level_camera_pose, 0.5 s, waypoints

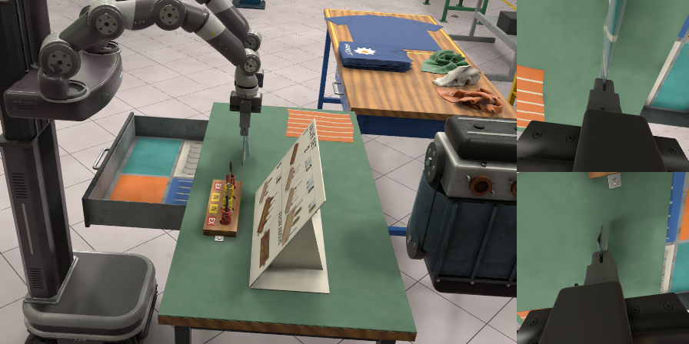R 2 767 1557, 0 100 -1, -100 0 4, 2. L 9 767 1765, 0 100 0, -100 0 5, 2. Base. Camera 1732, 3 51 86, 100 -6 0
R500692639500600499400500504002 L502692691500600500400500505002 B500500500

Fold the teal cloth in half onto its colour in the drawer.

R501692638500600500400500505000 L502692691500600500400500505001 B490521499
